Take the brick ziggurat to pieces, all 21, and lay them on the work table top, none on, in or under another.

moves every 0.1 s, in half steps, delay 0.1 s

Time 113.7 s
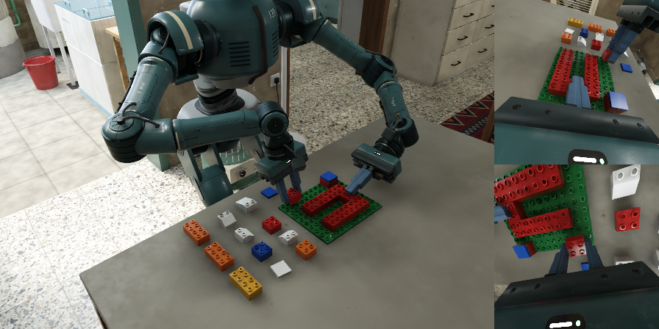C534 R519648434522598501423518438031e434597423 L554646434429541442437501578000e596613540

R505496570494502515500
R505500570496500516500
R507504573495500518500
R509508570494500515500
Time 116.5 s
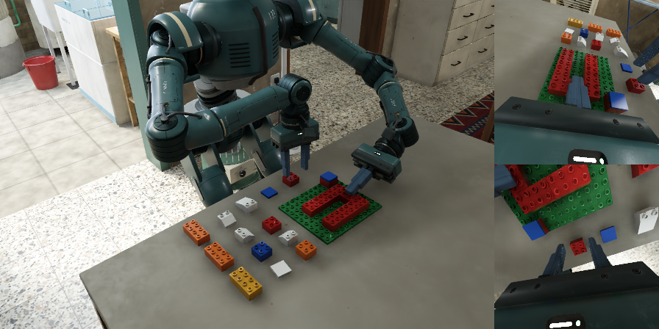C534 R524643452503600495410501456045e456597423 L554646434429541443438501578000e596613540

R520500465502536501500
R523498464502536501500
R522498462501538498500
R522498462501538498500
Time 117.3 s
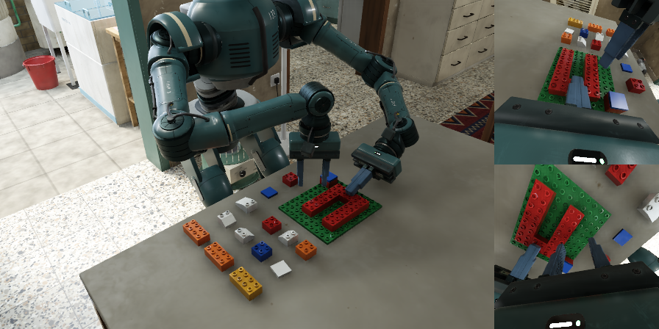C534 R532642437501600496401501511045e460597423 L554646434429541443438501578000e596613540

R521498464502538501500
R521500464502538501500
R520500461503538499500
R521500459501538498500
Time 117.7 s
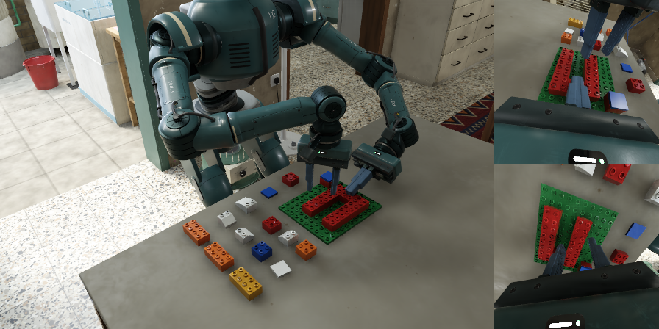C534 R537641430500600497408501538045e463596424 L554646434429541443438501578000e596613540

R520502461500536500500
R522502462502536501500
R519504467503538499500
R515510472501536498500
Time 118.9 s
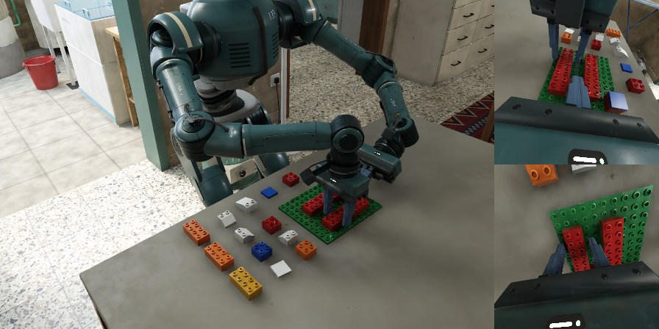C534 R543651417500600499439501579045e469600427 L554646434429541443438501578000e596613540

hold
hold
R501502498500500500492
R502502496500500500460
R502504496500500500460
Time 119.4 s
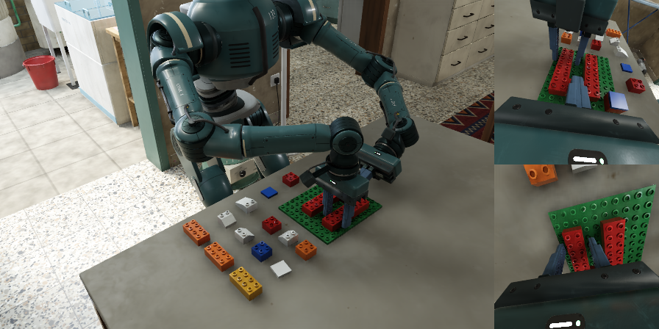C534 R543652417500600499438501579041e469600427 L554646434429541443438501578000e596613540

hold
hold
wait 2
R501502498504500502500
R501500498507500504500
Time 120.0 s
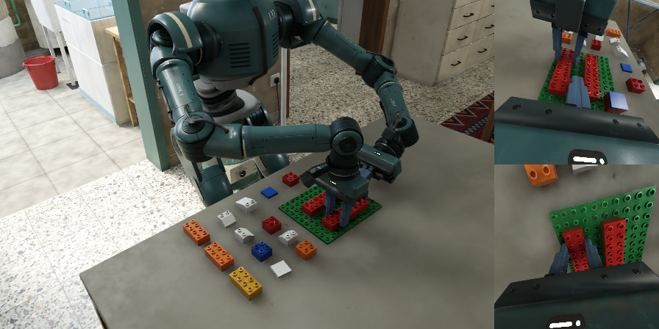C534 R543652417500600499439501579031e469600427 L554646434429541443438501578000e596613540

R501500498512500504500
R501498498514500503500
R502496496517500502500
R502494496518500500500
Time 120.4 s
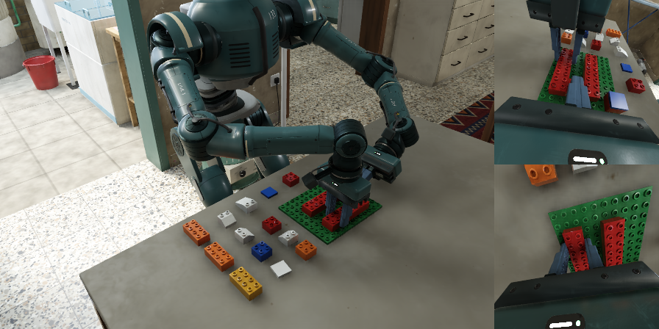C534 R544651417498600505438495579031e471600427 L554646434429541443438501578000e596613540

R502492496516500499500
R502492496514500498500
R502490496510500498500
R502488496504500500500
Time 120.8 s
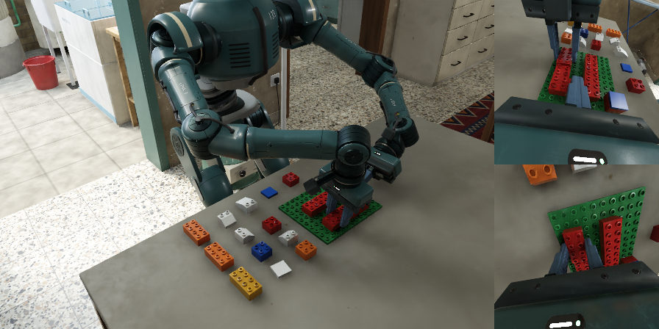C534 R544650417497599517439485577031e473599428 L554646434429541443438501578000e596613540

R499492497
R501492498502500501500
hold
hold
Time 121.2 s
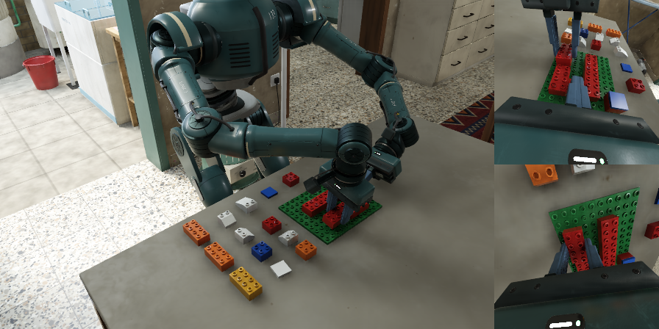C534 R544648416497598519439483577031e474598428 L554646434429541443438501578000e596613540

hold
hold
R488478487
R473458475498500499500
R447466455496500498500
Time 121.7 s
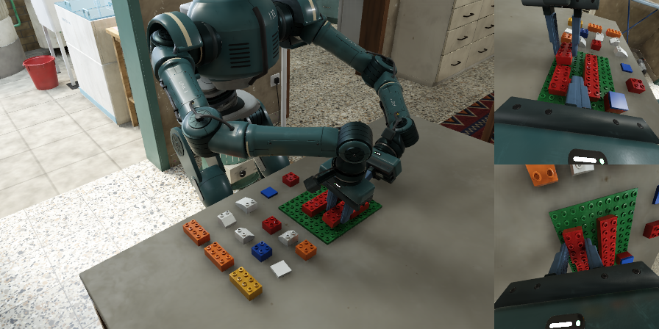C534 R543646416497598519439483577031e473597427 L554646434429541443438501578000e596613540

R426490442496500500500
R419500434496500500500
R421504435494500499500
R422504438494500499500
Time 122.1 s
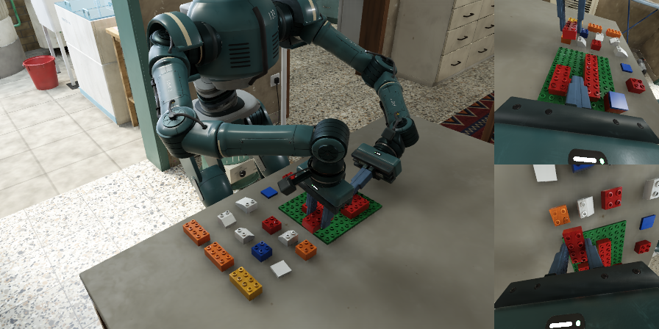C534 R529641404498599515438487578031e460595423 L554646434429541443438501578000e596613540

R420504437494500499500
R422504438494500499500
R420504437494500499500
R423504436494500499500
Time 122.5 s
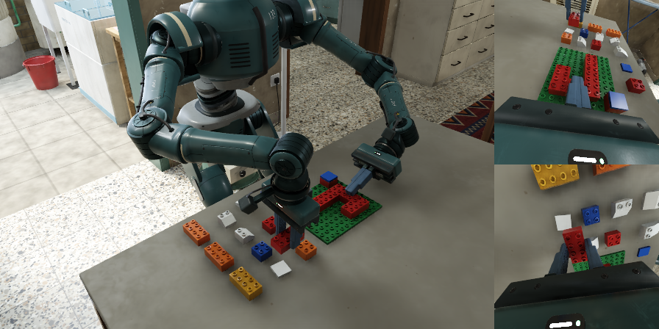C534 R511641391500599511438491578031e447594421 L554646434429541443438501578000e596613540

R423506431494502499500
R426506430494502499500
R425504432493500501500
R425500435493500501500
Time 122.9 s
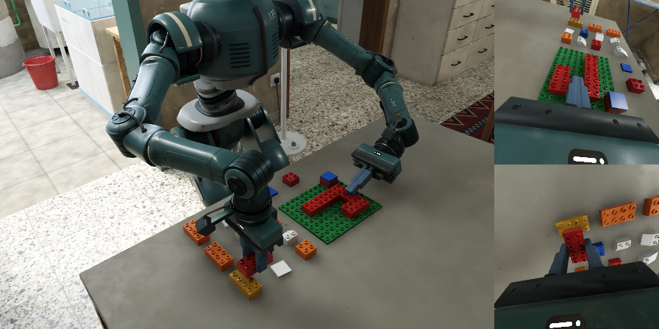C534 R495642377501600506439495579031e437592421 L554646434429541443438501578000e596613540

R428502439494500499500
R437516448494500499500
R456532459
R476544477497500501500
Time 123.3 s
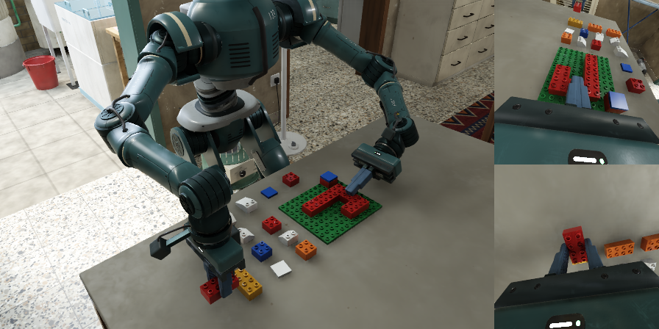C534 R479643364502600502439500579031e433591422 L554646434429541443438501578000e596613540

R493546492
R498538499
R502526501
R502514501
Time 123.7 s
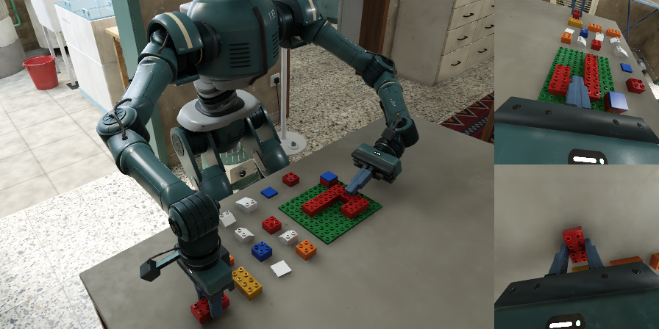C534 R476652361501600500439501579031e433593422 L554646434429541443438501578000e596613540

hold
hold
R501504498500500500515
R501504498500500500514
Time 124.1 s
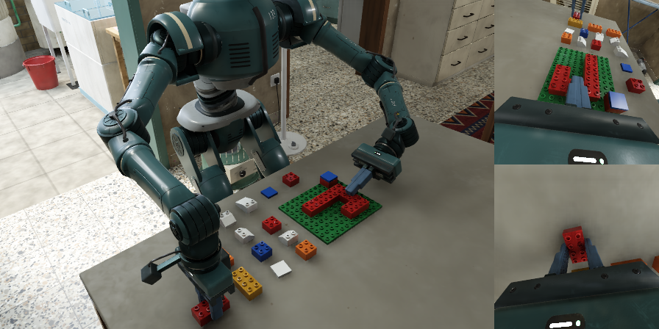C534 R476653362501600500439501579031e433594422 L554646434429541443438501578000e596613540

hold
hold
hold
hold
R500474500
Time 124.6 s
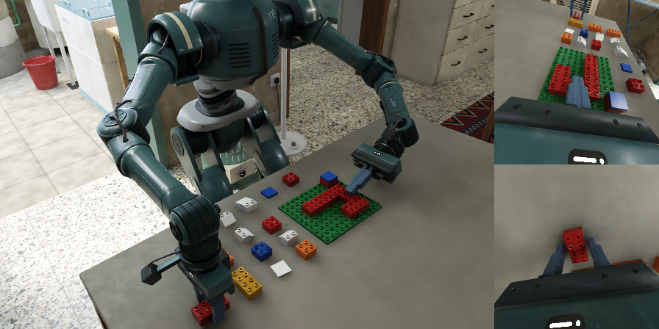C534 R476653361501600500439501579045e433594422 L554646434429541443438501578000e596613540

R504448505
R524448519500500500503
R549466536
R571484550
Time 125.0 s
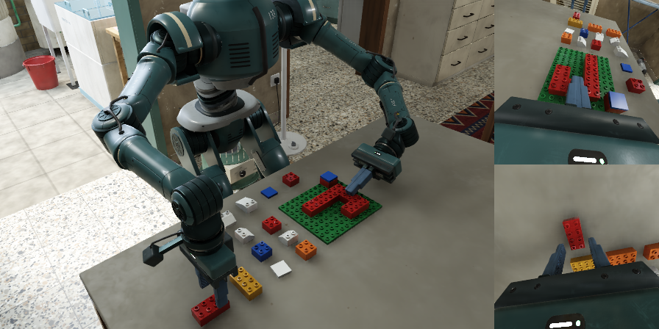C534 R479644365502600500438501579045e431591422 L554646434429541443438501578000e596613540

R580496559
R584502563502500501503
R579500561502500501496
R581500562
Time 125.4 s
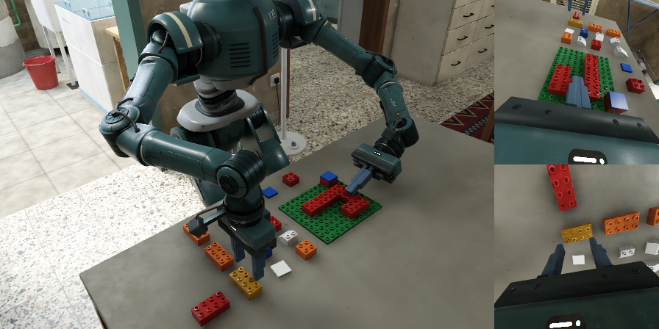C534 R496643377501600500439501579044e435592422 L554646434429541443438501578000e596613540

R583502565500500500500
R582502564
R577502564
R577500564
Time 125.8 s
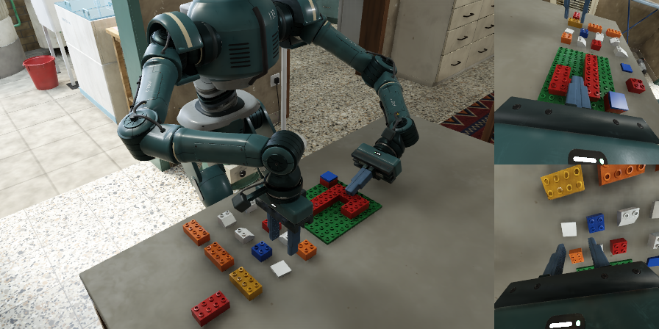C534 R513642392501600500439501579044e443595421 L554646434429541443438501578000e596613540

R577502564
R577502564499500502500
R578502562
R580498563
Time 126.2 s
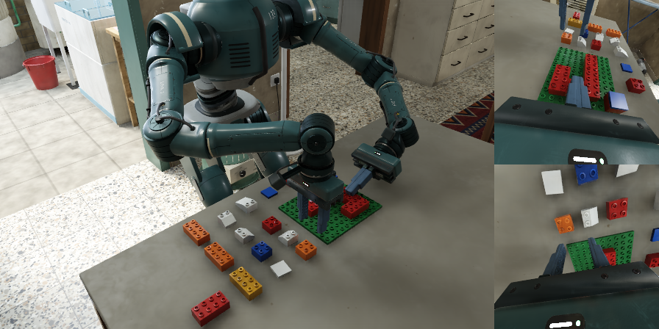C534 R527642404500600499439501579044e455596423 L554646434429541443438501578000e596613540

R581496562
R581498562
R577506560
R556520540
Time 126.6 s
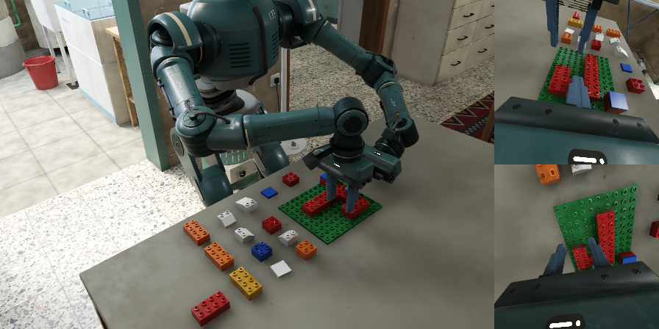C534 R547642420500600499439501579044e471597426 L554646434429541443438501578000e596613540

R533532519
R515536506
R506532501
R503528499
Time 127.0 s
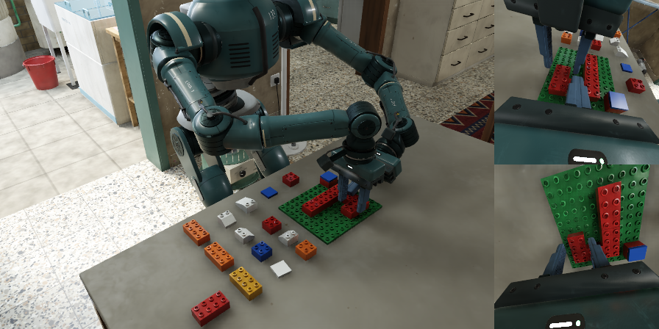C534 R553648424500600499439501579044e479599430 L554646434429541443438501578000e596613540

R499526497
R499516497
hold
hold
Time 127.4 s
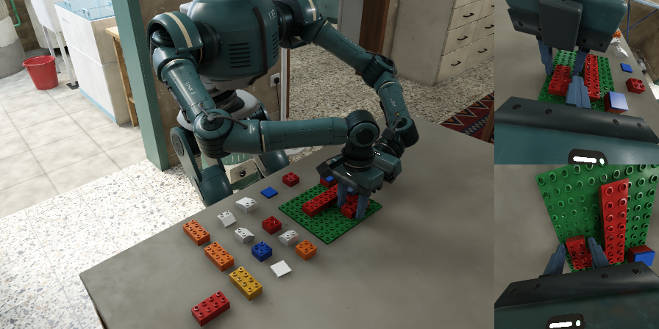C534 R553652424500600499439501579044e478601431 L554646434429541443438501578000e596613540

R503502499500500500493
R504504502500500500460
R502504501500500500460
R500502500500500500460
R501502498
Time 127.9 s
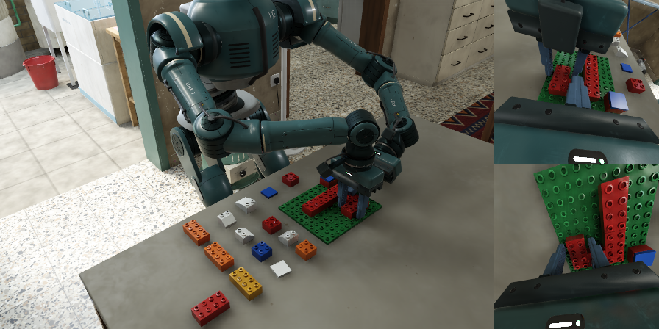C534 R553652425500600499439501579044e479601431 L554646434429541443438501578000e596613540

hold
R501502498502500501460
hold
hold
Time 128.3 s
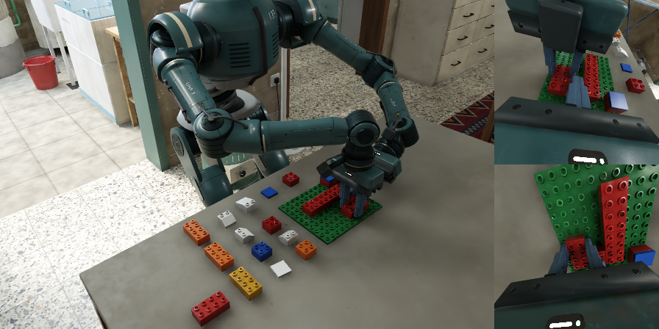C534 R553652425500600499439501579031e479601431 L554646434429541443438501578000e596613540

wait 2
R501502498504500502500
R501502498507500504500
R502500496512500504500
R502500496514500503500
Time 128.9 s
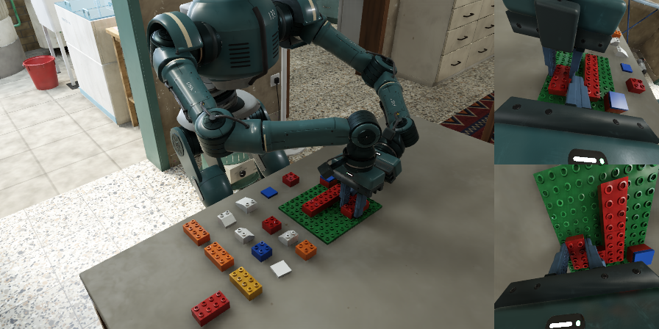C534 R553652425499600502439498579031e479600431 L554646434429541443438501578000e596613540

R502498496515500501500
R502498496517500502500
R502496496516500499500
R501494494514500498500
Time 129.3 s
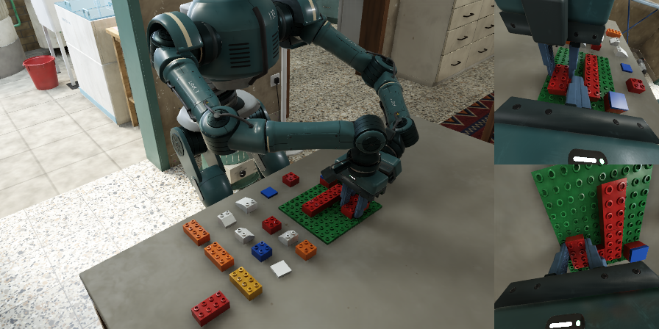C534 R553651425496599511439488578031e482600432 L554646434429541443438501578000e596613540

R501490494513500497500
R501488494507500499500
R503484495503500499500
R505488496
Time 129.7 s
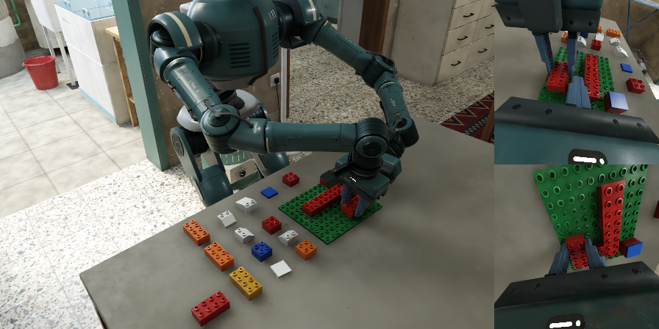C534 R553649424497598518439484577031e483599432 L554646434429541443438501578000e596613540

hold
hold
hold
hold
R488486485
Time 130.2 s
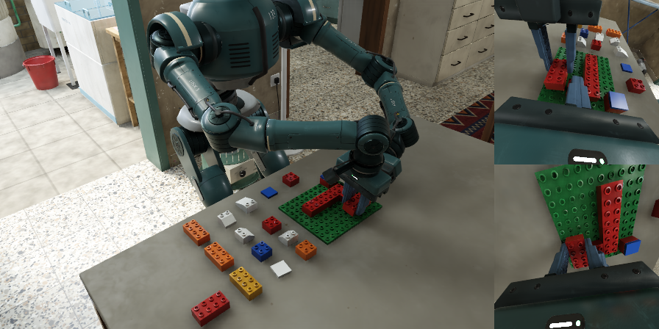C534 R554648424497598519438484577031e483598432 L554646434429541443438501578000e596613540

R470470467
R449470454
R434482453498500499500
R423492454496500500500
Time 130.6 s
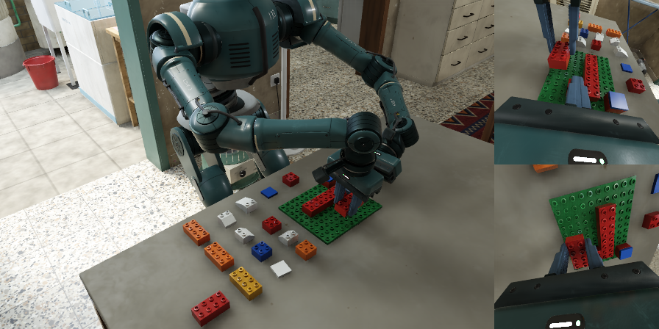C534 R546643417498598518439484577031e478596429 L554646434429541443438501578000e596613540

R417498455496500500500
R414502454496500498500
R414502454496500498500
R413502455496500500500
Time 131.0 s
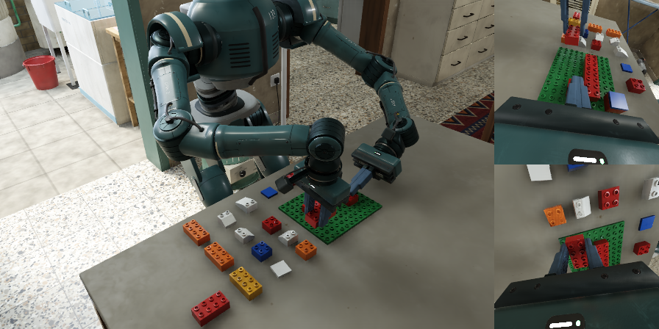C534 R528642407499599515438488578031e460597423 L554646434429541443438501578000e596613540

R412504457496500500500
R413504455496500500500
R412502453496500498500
R412504453496500498500
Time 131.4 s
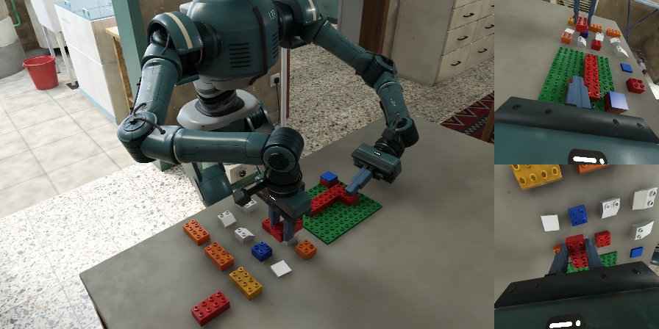C534 R511642399500599511438491578031e443596422 L554646434429541443438501578000e596613540

R411504450494500499500
R414502449
R416500448496502500500
R417502451495502497500
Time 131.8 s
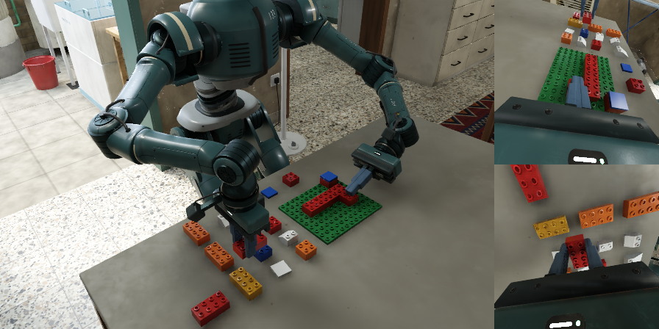C534 R489642387501600508438495578031e428594423 L554646434429541443438501578000e596613540

R417504451495500497500
R417504451494500499500
R418506454496500500500
R435520465496500500500
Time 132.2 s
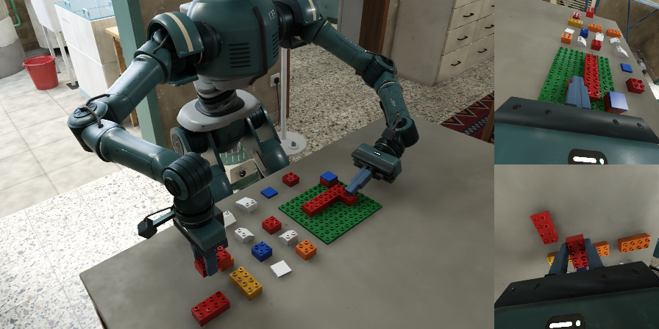C534 R471643377503600503439499579031e417591426 L554646434429541443438501578000e596613540

R455536475
R480544486
R496542494
R501536498
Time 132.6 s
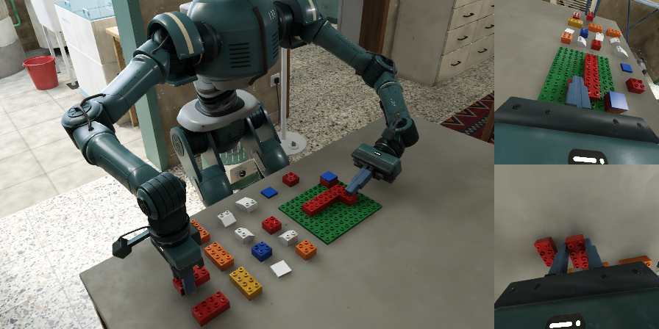C534 R463650372503600502439500579031e414592428 L554646434429541443438501578000e596613540

R500524500
R503512499
R503506499500500500500
hold
hold
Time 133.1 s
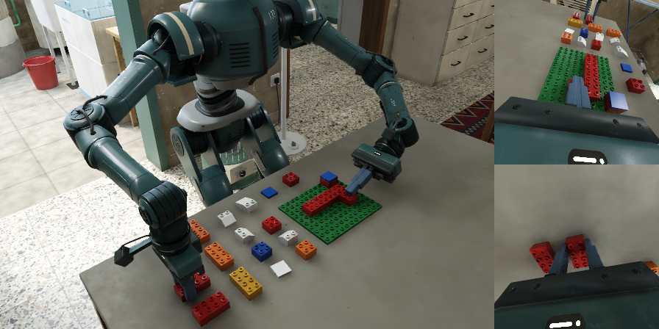C534 R463653372503600502438500579031e414593428 L554646434429541443438501578000e596613540

R503506499500500500514
hold
hold
R501502498
hold
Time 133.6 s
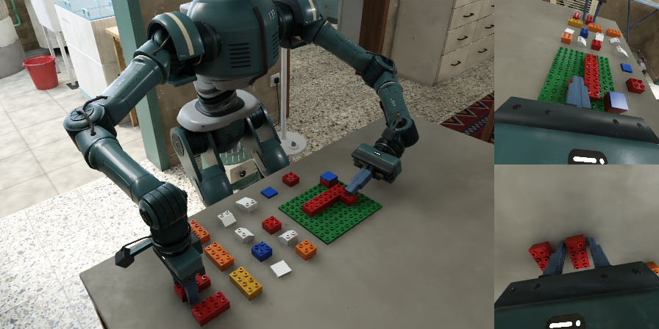C534 R463654372504600502438501579045e414593428 L554646434429541442438501578000e596613540

hold
R500474500
R505450503
R521448515
R539462533
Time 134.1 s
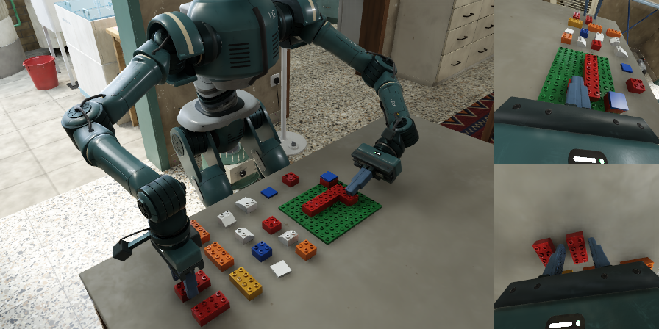C534 R463648373504600502438501579045e413592428 L554646434429541442438501578000e596613540

R558480550499500502500
R570496556e514500494
R575502556
R577500555
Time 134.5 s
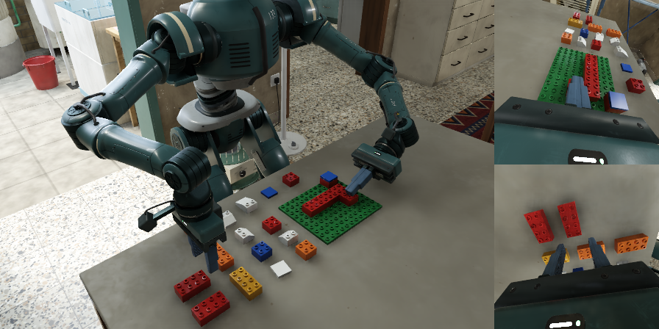C534 R475643382503600501438501579045e414591428 L554646434429541443438501578000e596613540

R579500556501500503500
R581500557
R579500556
R576502557500500500500
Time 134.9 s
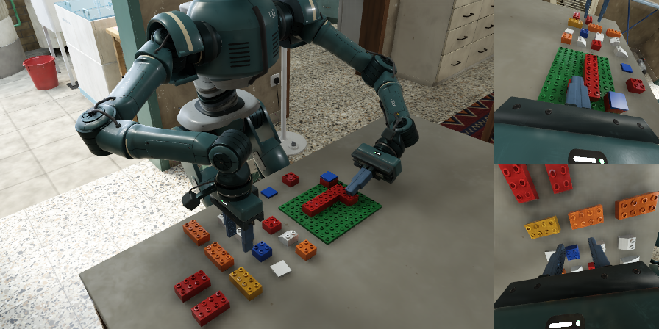C534 R491643395502600501439500579045e423593425 L554646434429541443438501578000e596613540

R574502558
R571502559
R575502561499500502500
R576502557
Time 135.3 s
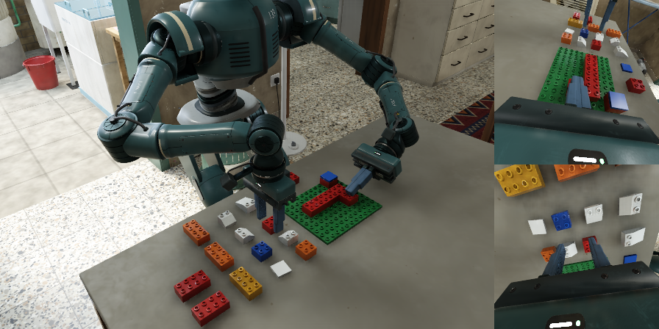C534 R507643408502600500439501579045e434597423 L554646434429541442438501578000e596613540

R580502559
R575502559
R575502559
R571506554499500502500
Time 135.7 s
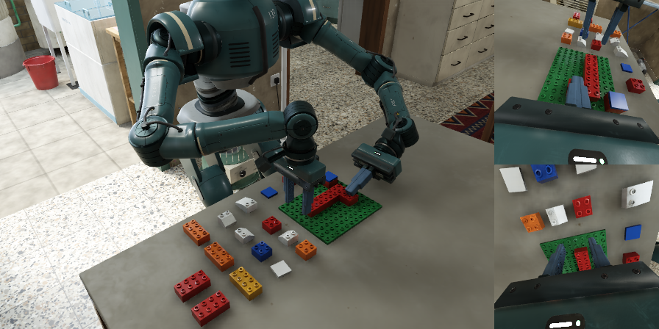C534 R523643421500600500439501579045e449600423 L554646434429541442438501578000e596613540

R548520534
R524532515
R507532504
R503528499
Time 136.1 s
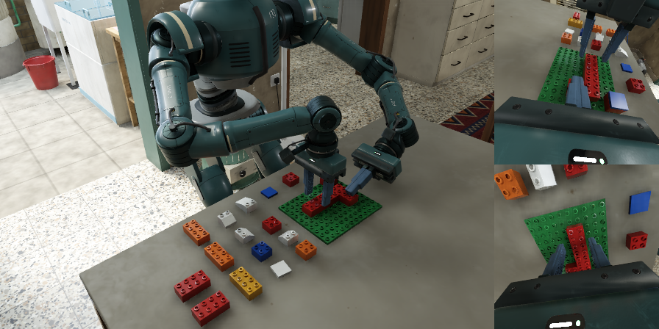C534 R534646429499600499439500579045e460602425 L554646434429541442438501578000e596613540

R503526499
R501524498
R501516498
hold
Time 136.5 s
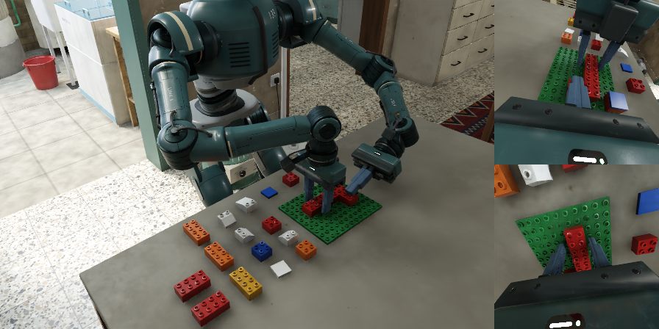C534 R534651429500600499439500579045e460604426 L554646434429541442438501578000e596613540

hold
hold
R498500499500500500492
R496498500500500500460
R496500500500500500460
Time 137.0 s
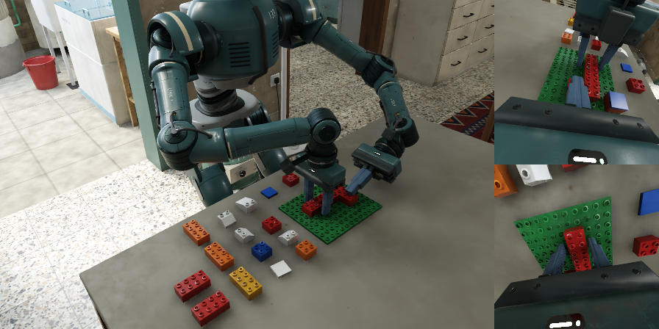C534 R534652429500600499439501579041e460605426 L554646434429541442438501578000e596613540

hold
hold
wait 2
R500500500499500497500
R500498500496500494500
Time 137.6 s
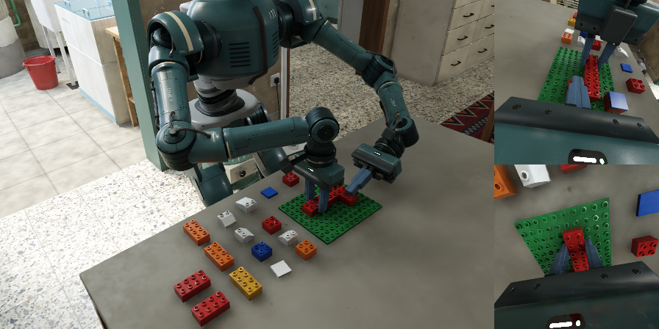C534 R534652430500600499439501579031e459605426 L554646434429541442438501578000e596613540

R500498500494500490500e479496494
R500496500496500487500
R497494501497500485500
R497492501497500485500
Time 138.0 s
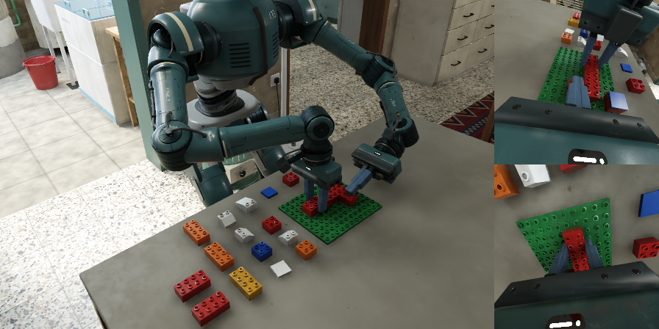C534 R533652430504600495439506579031e456604425 L554646434429540442438501578000e596613540

R497492501497500485500
R498492499497500487500
R498488499497500492500
R498488499498500495500
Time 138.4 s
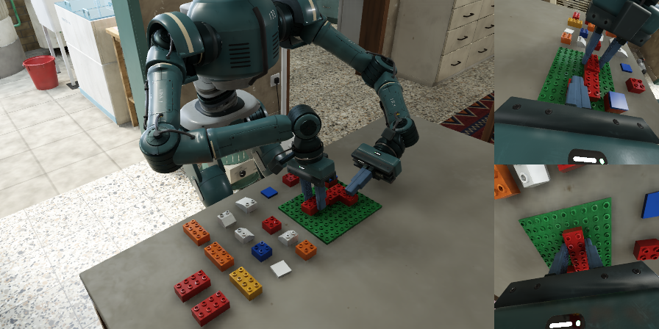C534 R533651430515599493440515578031e450605425 L553646434429541443438501578000e596613540

R500490500
R503492499
hold
hold
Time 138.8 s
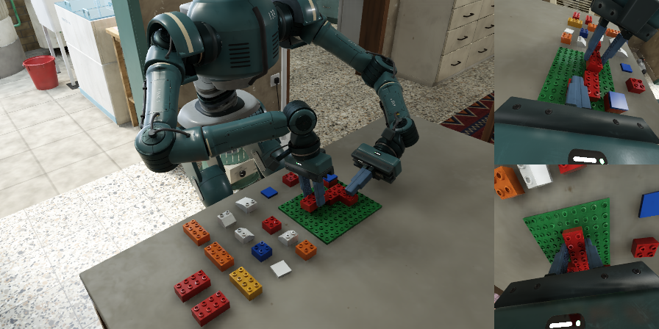C534 R533648430519598491440518578031e449604425 L553646434429541443438501578000e596613540

hold
R484476492
R465456480502500501500
R441468465503500504500
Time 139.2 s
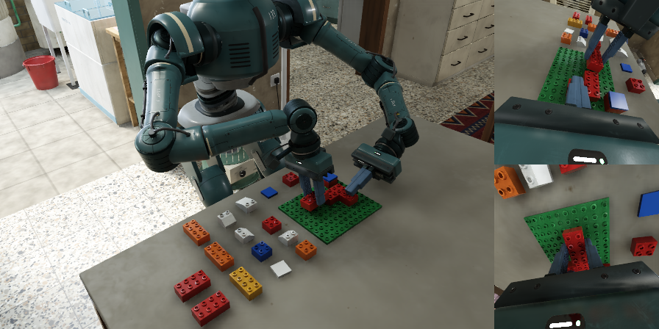C534 R532646429519598491440518578031e448603424 L553646434429540443438501578000e596613540

R422494455504498506500
R409504449504500506500
R409504449504500506500
R411504450504500506500
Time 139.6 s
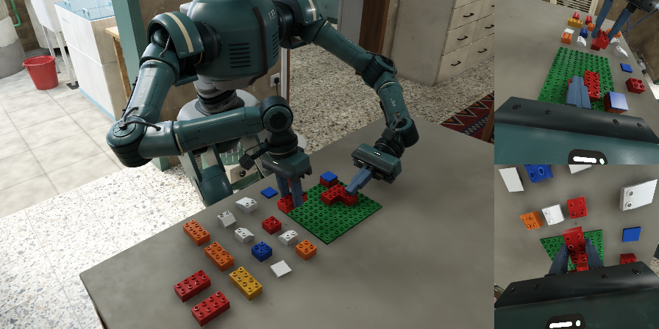C534 R516642421516599493440515578031e433599424 L553646434429541443438501578000e596613540

R413506451504500506500
R415504447504500506500
R414500445503500508500
R413498446503500508500
